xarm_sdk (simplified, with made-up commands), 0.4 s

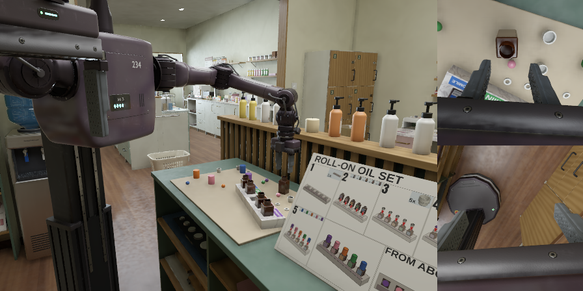R 402 -399 427, 0 0 -100, 0 -100 0, 110. L 436 532 124, 0 0 -100, 90 -43 0, 48. Base. Camera 666 -571 478, -42 88 -23, 90 43 -1
right.set_servo_cartesian([402.0, -399.3, 426.8, -180.0, 0.1, 0.0])
right.set_gripper_position(850)
left.set_servo_cartesian([435.9, 532.0, 123.5, 179.8, 0.1, 64.6])
left.set_gripper_position(368)
base.move(0.0, 0.0, 0.0)

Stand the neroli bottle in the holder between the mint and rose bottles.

right.set_servo_cartesian([402.1, -399.6, 426.6, -179.9, 0.1, 0.0])
left.set_servo_cartesian([435.8, 542.9, 115.9, 180.1, 0.0, 65.4])
